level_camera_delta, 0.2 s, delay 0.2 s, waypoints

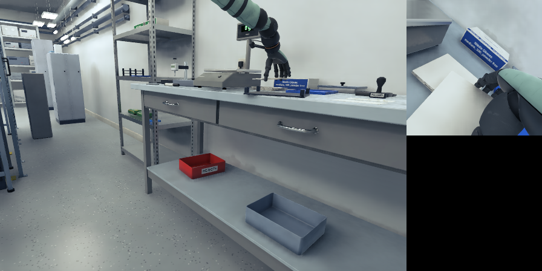R 326 3 1100, 1 100 4, 68 -4 73, 96, tips 15 -18 119, 27 113 120, 5 113 122, -17 113 118, -40 104 102. Base. Camera 715, 1 25 97, 100 -2 0

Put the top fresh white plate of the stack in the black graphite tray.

R488500428500500500499t500508502i500493502m500497501r500498501l500500500 B500500500
